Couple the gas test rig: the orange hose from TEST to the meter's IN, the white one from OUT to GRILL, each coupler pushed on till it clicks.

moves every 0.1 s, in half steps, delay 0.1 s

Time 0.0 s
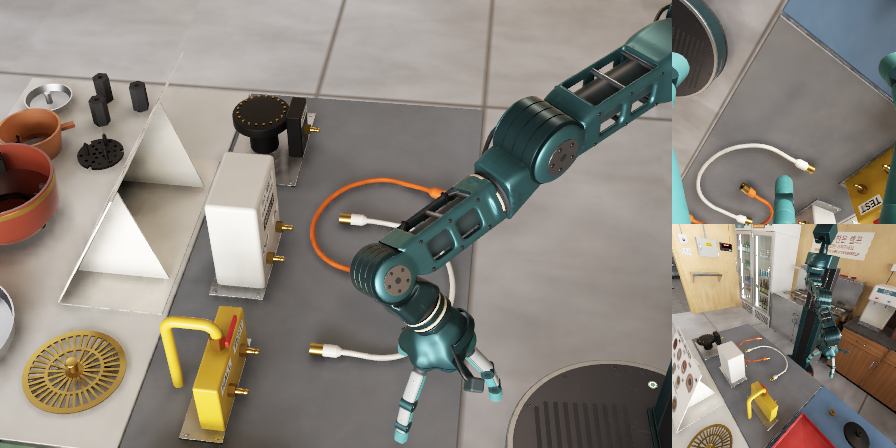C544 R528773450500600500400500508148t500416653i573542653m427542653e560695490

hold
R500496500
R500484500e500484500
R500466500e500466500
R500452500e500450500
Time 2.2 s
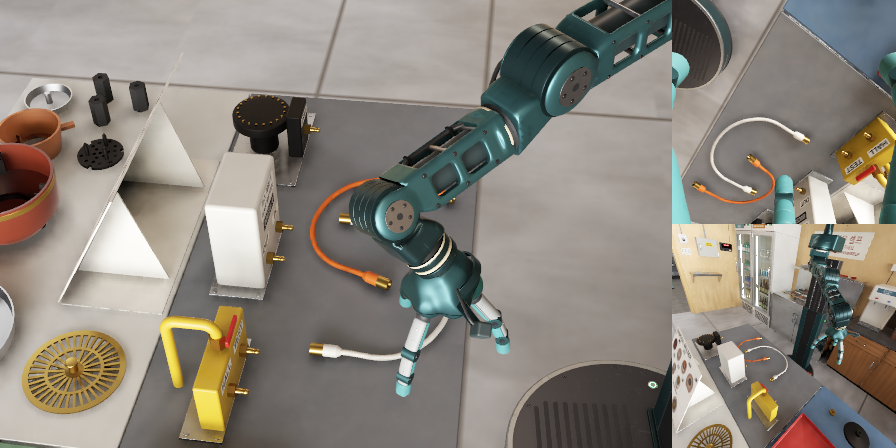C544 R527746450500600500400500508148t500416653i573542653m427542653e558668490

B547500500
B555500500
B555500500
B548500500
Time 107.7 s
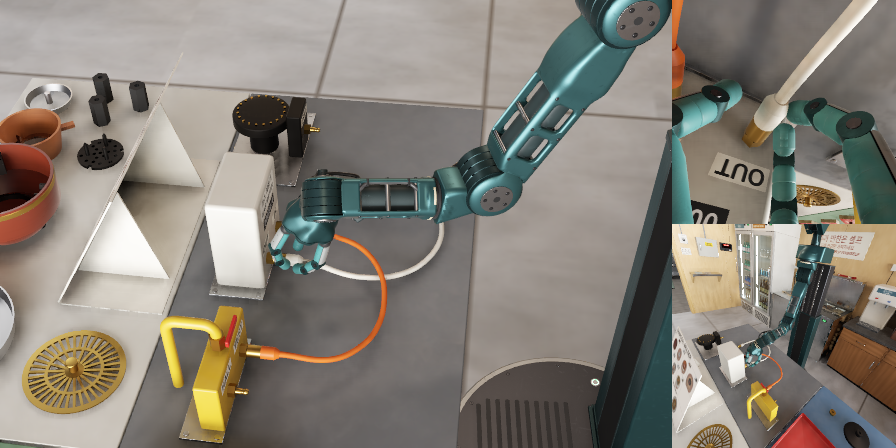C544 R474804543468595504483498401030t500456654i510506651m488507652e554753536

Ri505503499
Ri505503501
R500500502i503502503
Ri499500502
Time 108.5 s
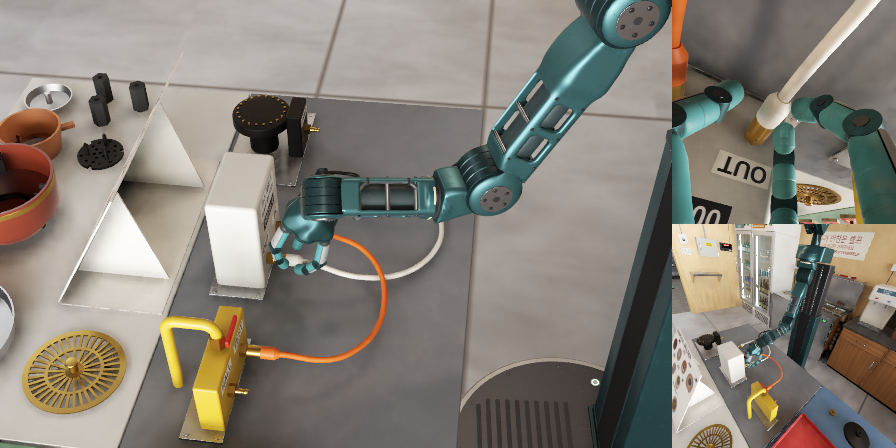C544 R474803543468594504483499401032t500456654i513508653m488507654e555753536

R512480493t500502500m500500499
R514474501t500504499
R517472511t500505499
R522474524t500505499m499501500
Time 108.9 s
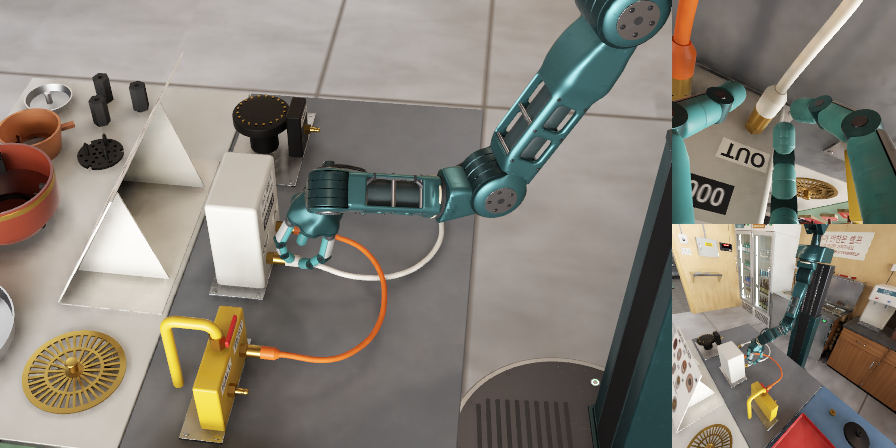C544 R477798543467594504483499401029t500459654i513507653m489506653e557754536

R525482536t500503499
R524490548500498500500t500502499
R522496553502494500500
R520498557502492500500
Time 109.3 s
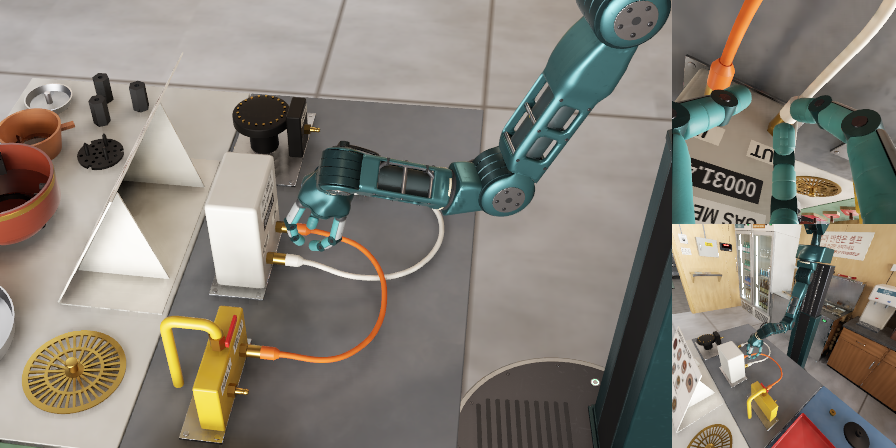C544 R482795552467594504485499401027t500463653i513507653m488507653e562756540

R520500559502492498500
R521502563502494498500
R521504563502494498500
R521502561500494500500
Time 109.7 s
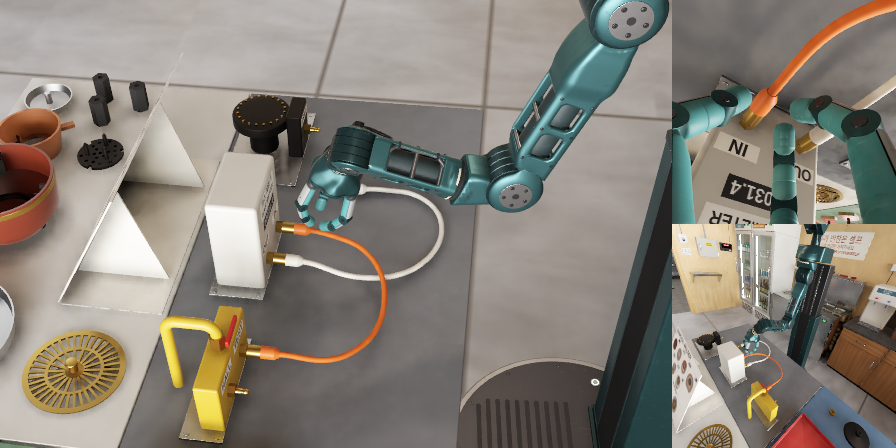C544 R486796564469595503490500401027t500463653i513507653m488507653e566758544

R522502559500494500500
R524504558
R526508556
R526510556
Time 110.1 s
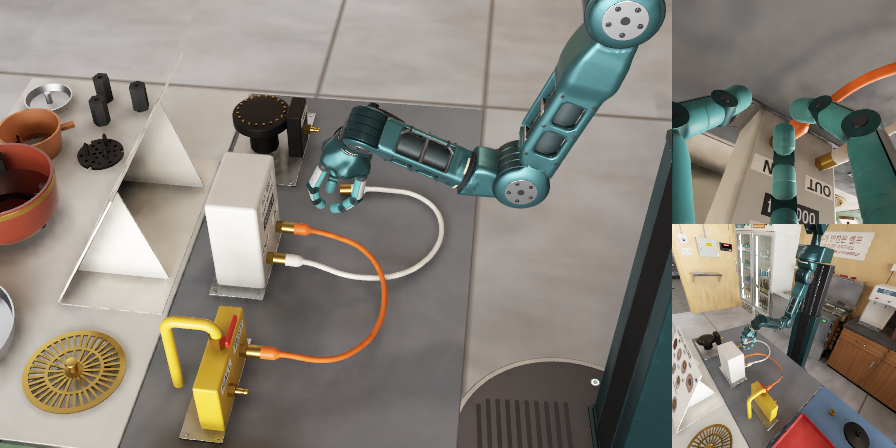C544 R491797576469595502493500400027t500463653i513507653m488507653e571760548

R526512556
R526516554502498500500
R526516554
R526516550
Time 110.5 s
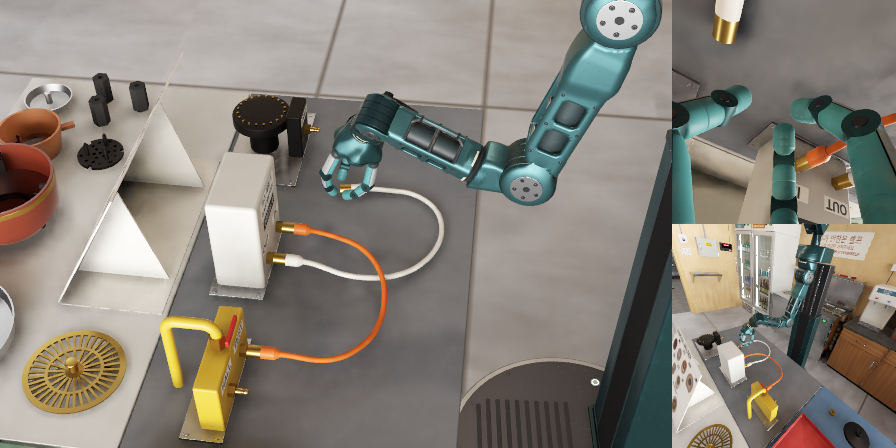C544 R496799588469595502494500400027t500463653i513507653m488507653e574761550

R525516544
R523516536
R519514535
R516512529
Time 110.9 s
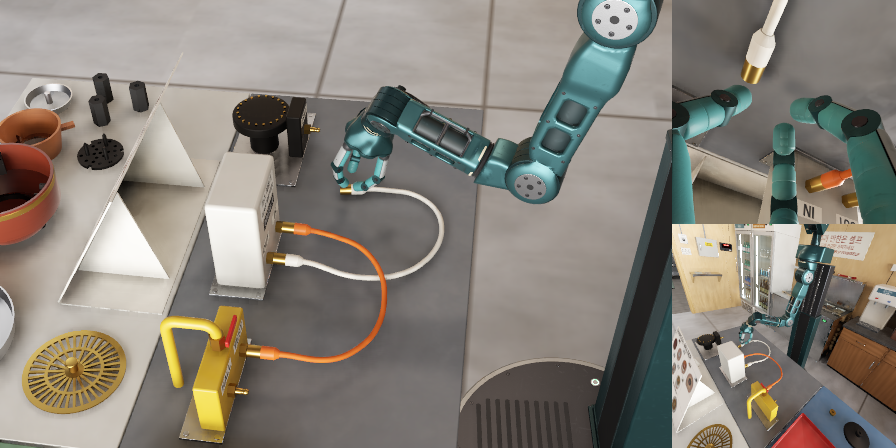C544 R501803596469595502494500400027t500463653i513507653m488507653e577761551

R514512525
R511510519
R509506515
R505502508500498500500
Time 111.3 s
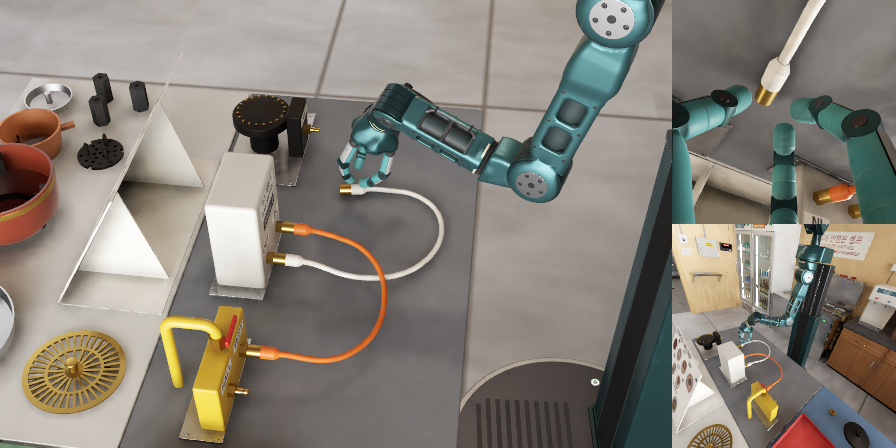C544 R503805600469595502494500400027t500463653i513507653m488507653e578761552

hold
hold
R500502498
R498504498
R498508498500496500500
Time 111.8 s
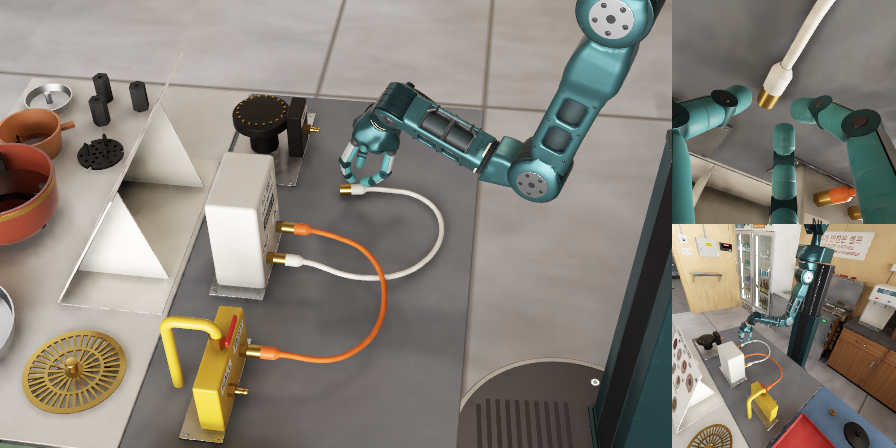C544 R504805601469595502494500400027t500463653i513507653m488507653e579761552

R496510500
R496514500500494500500
R496516498500494500500
R498516498500492500500
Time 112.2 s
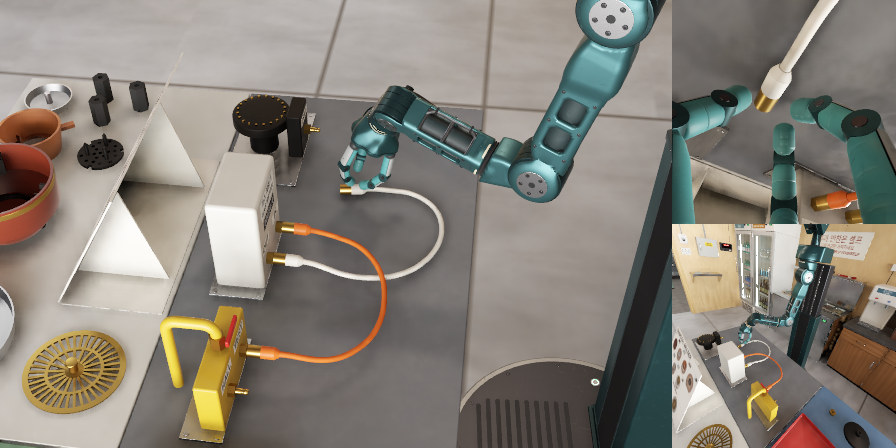C544 R503807600469595501498500400027t500463653i513507653m488507653e579761552

R498518498500494500500
R498520500
R498520500
R500518500
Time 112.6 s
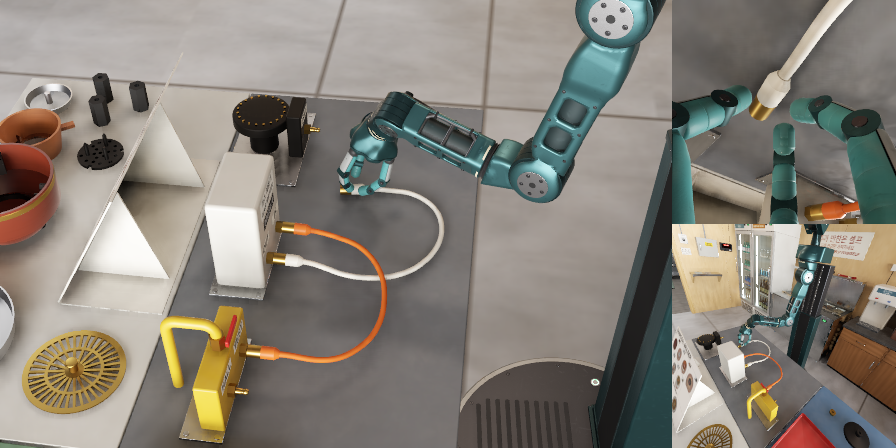C544 R502811600469595500501500400027t500463653i513507653m488507653e579761552

R500514500
R500512500
R500508500
R500504500
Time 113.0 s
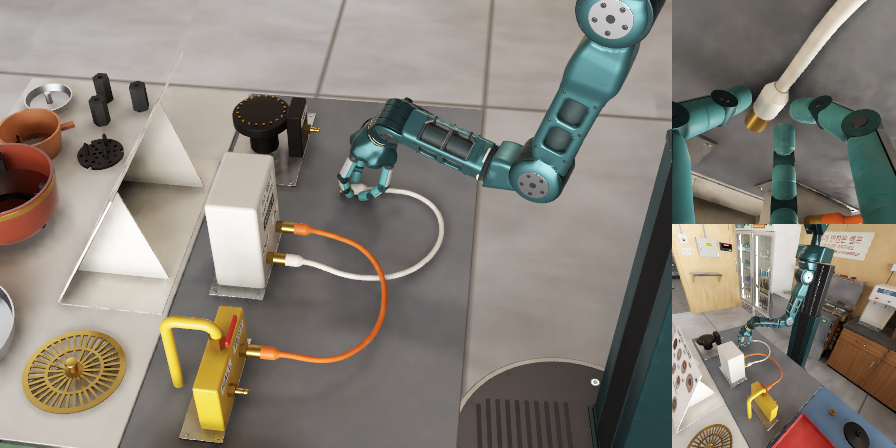C544 R502814600469595500501500400027t500463653i513507653m488507653e579762552

hold
hold
Rt500515502i498499500m502499500
Rt500518500
Rt500520499
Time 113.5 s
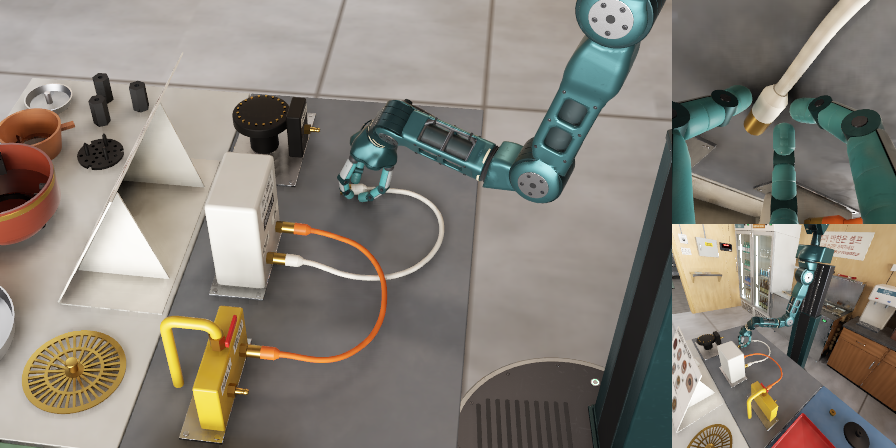C544 R502814600469595500501500400022t500469654i512507653m489507653e579762552

Rt500523494
Rt500524493i497498499
Rt500525491i495497497m503498498
Ri493496497
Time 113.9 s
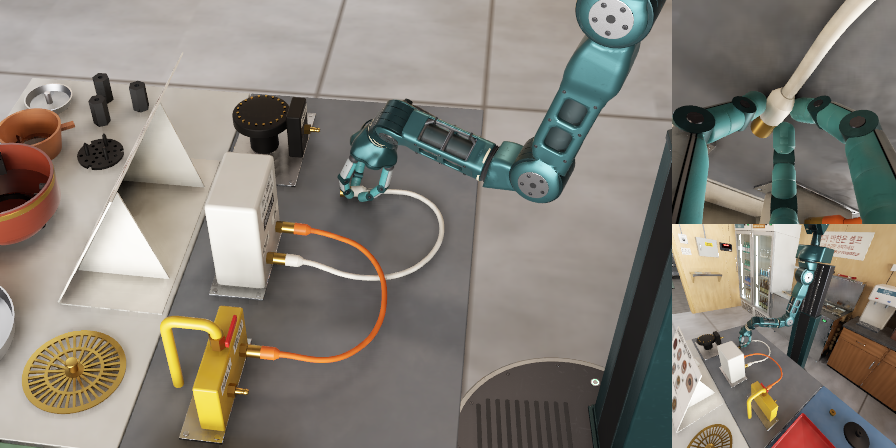C544 R502814600469595500501500400018t500476656i512507653m488507653e579762552

Ri492495495m505497496
Ri490495495m507496496
Ri489494494m508495495
hold
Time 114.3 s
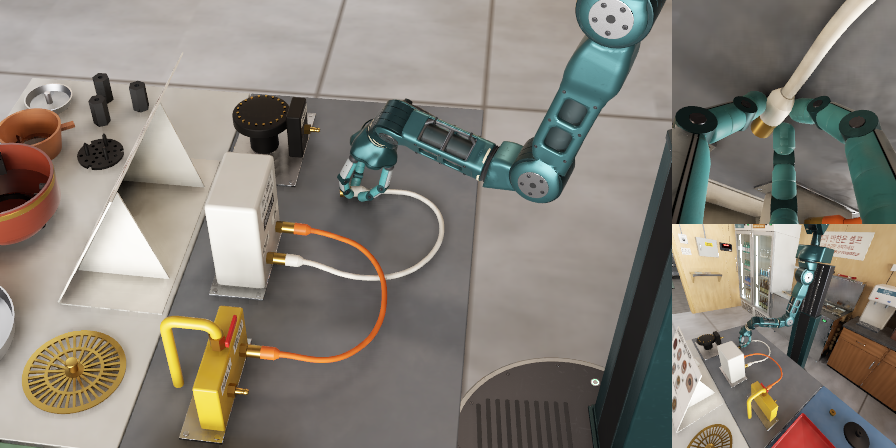C544 R502814600469595500501500400018t500476656i512507653m488507653e579762552

hold
R498498502
R498492506
R497484510500502500500
R497480512498504500500
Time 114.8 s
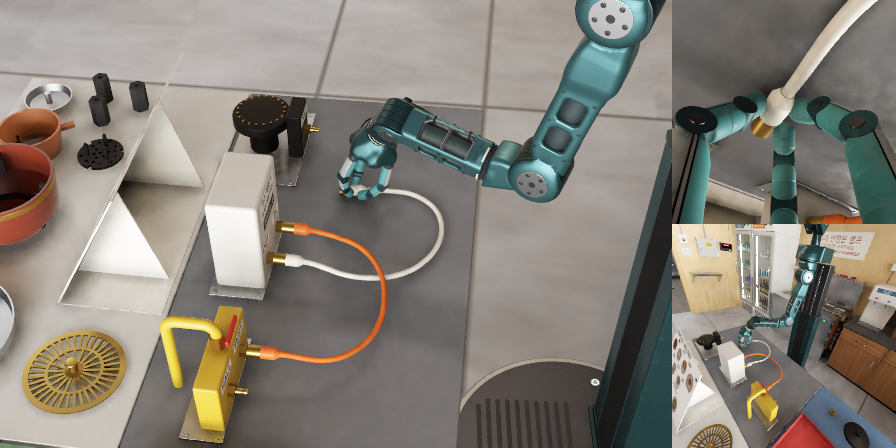C544 R502813601469595500501500400018t500476656i512507653m488507653e578761553

R495478518498506500500
R496478524498506500500
R496480530500508500500
R495482534500508500500
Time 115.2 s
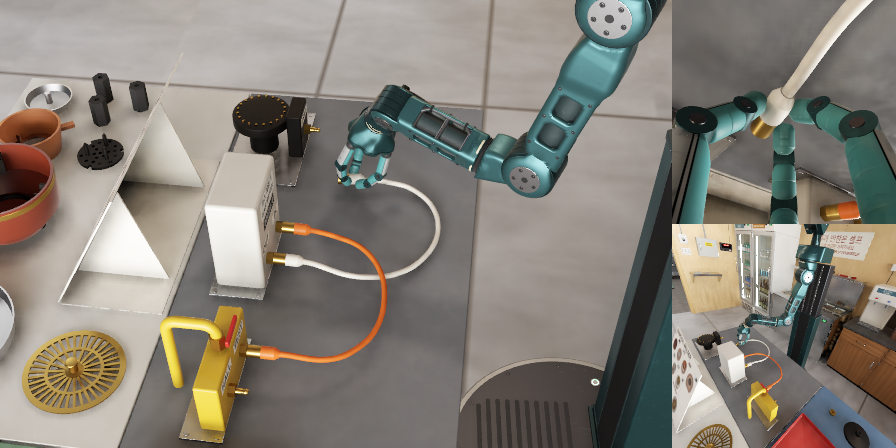C544 R501809606469595500496499400018t500476656i512507653m488507653e576760555

R495484538500506500500
R497486542500506500500
R497490544500506498500
R495490544502506498500
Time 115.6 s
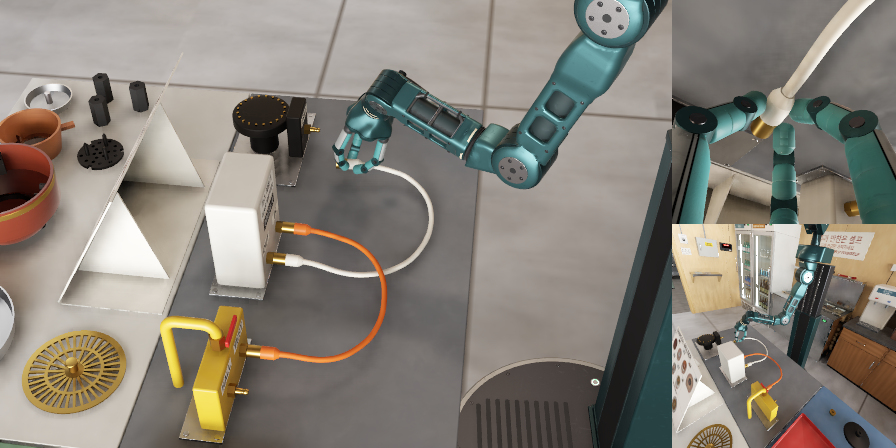C544 R500806615469595501491499400018t500476656i512507653m488507653e571759560

R495492542502506500500
R495494544500508500500
R495494544500506500500
R493496543500506500500
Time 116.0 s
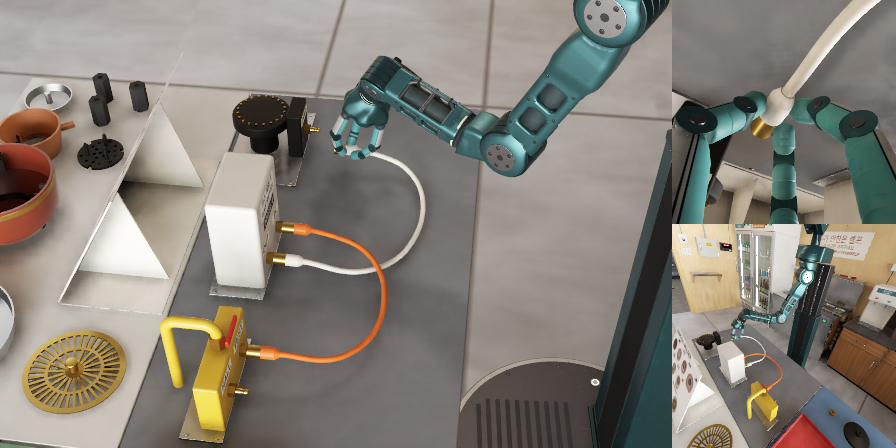C544 R499805624469595503487499401018t500476656i512507653m488507653e567756565

R493498539
R493496537502504500500
R494496529502504500500
R494498523500504500500
